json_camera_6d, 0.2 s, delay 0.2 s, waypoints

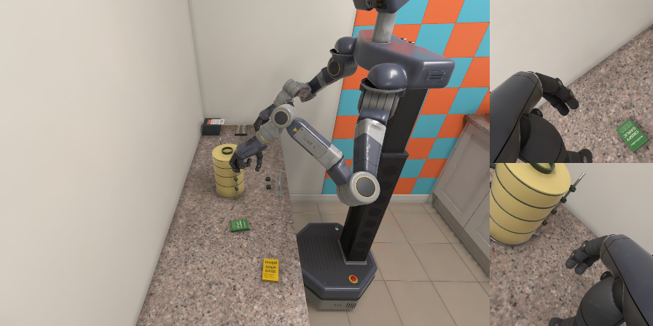R 110 -158 1291, 3 81 58, -100 6 -4, 64, tips 14 8 124, 24 86 126, 7 87 125, -10 40 66, -21 39 60. L 10 18 914, 3 81 59, 100 0 -4, 51, tips 15 -14 124, 24 -79 125, 7 -80 125, -10 -40 66, -21 -39 60. Base. Camera 872, -3 -81 -58
{"right": {"position": [0.110, -0.158, 1.291], "rotation": [0.074, 0.579, -0.812, -0.997, 0.064, -0.045], "gripper": 0.064, "thumb": [0.014, 0.008, 0.124], "index": [0.024, 0.086, 0.126], "middle": [0.007, 0.087, 0.125], "ring": [-0.010, 0.040, 0.066], "little": [-0.021, 0.039, 0.060]}, "left": {"position": [0.010, 0.018, 0.914], "rotation": [0.034, -0.587, 0.809, 0.999, -0.003, -0.044], "gripper": 0.051, "thumb": [0.015, -0.014, 0.124], "index": [0.024, -0.079, 0.125], "middle": [0.007, -0.080, 0.125], "ring": [-0.010, -0.040, 0.066], "little": [-0.021, -0.039, 0.060]}, "base": [0.000, 0.000, 0.000]}

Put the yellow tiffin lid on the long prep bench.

{"right": {"position": [0.092, -0.206, 1.295], "rotation": [0.050, 0.581, -0.812, -0.998, 0.051, -0.025], "gripper": 0.075, "thumb": [0.015, 0.001, 0.124], "index": [0.024, 0.092, 0.126], "middle": [0.007, 0.092, 0.125], "ring": [-0.010, 0.041, 0.065], "little": [-0.021, 0.039, 0.060]}, "left": {"position": [0.010, 0.018, 0.913], "rotation": [0.034, -0.588, 0.809, 0.999, -0.003, -0.044], "gripper": 0.050, "thumb": [0.015, -0.015, 0.124], "index": [0.024, -0.080, 0.125], "middle": [0.007, -0.080, 0.125], "ring": [-0.010, -0.040, 0.065], "little": [-0.021, -0.039, 0.060]}, "base": [0.000, 0.000, 0.000]}
